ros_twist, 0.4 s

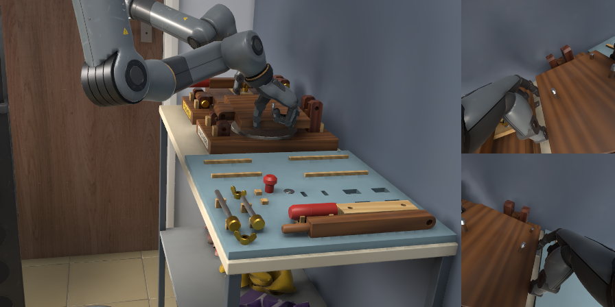R 531 -102 880, 4 28 -96, 93 -35 -6, 45, tips 11 5 123, 28 90 125, 6 44 73, -13 40 65. L 568 93 900, -3 -8 -100, -100 1 3, 45, tips 12 -5 123, 27 -90 125, 6 -44 73, -13 -41 65. Base. Camera -91 -1167 1246, 41 85 -34, 91 -41 6

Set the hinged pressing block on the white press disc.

right_twist: {linear: {x: -0.002, y: -0.008, z: -0.008}, angular: {x: -0.05, y: 0.00, z: 0.00}}
right_gripper: {position: 0.045}
right_thumb: {thumb_x: 0.000, thumb_y: 0.000, thumb_z: 0.000}
right_index: {index_x: 0.000, index_y: 0.000, index_z: 0.000}
right_middle: {middle_x: 0.000, middle_y: 0.000, middle_z: 0.000}
right_ring: {ring_x: 0.000, ring_y: 0.000, ring_z: 0.000}
left_twist: {linear: {x: 0.000, y: -0.007, z: -0.014}, angular: {x: -0.04, y: 0.01, z: 0.01}}
left_gripper: {position: 0.046}
left_thumb: {thumb_x: 0.000, thumb_y: 0.000, thumb_z: 0.000}
left_index: {index_x: 0.000, index_y: 0.000, index_z: 0.000}
left_middle: {middle_x: 0.000, middle_y: 0.000, middle_z: 0.000}
left_ring: {ring_x: 0.000, ring_y: 0.000, ring_z: 0.000}
cmd_vel: {linear: {x: 0.000, y: 0.000}, angular: {z: 0.000}}
